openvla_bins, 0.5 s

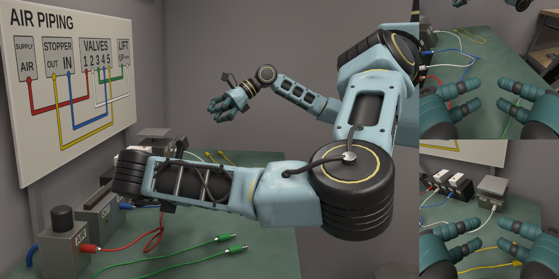R 2 -69 1174, -80 60 -3, -23 -25 94, 22, tips 19 -19 109, 19 19 109, -19 19 109, -19 -19 109. L -20 109 755, 41 25 87, 88 11 -45, 22, tips 19 19 109, 19 -19 109, -19 -20 109, -19 19 109. Base. Camera 380, 0 -97 -25

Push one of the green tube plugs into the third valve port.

128 128 128 128 128 128 49 128 128 128 128 128 128 128 128 128 128 128 128 149 152 108 135 214 143 50 128 128 128 128 128 128 128 128 128 128 128 128 128 128 128
